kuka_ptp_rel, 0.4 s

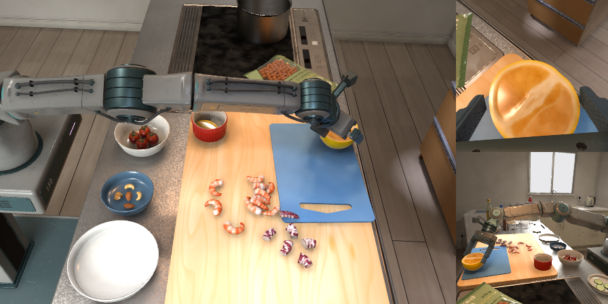R joints 16 70 41 34 -6 55 -53, 872 48 930, 45 49 -75, 73 -68 0, 110. Torso joints 454. Camera 615 -715 1637, -1 68 -73, 100 4 3

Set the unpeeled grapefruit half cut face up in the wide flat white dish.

PTP_REL {A1 -1.81, A2 2.22, A3 -0.34, A4 -3.70, A5 -0.20, A6 0.89, A7 -0.13}
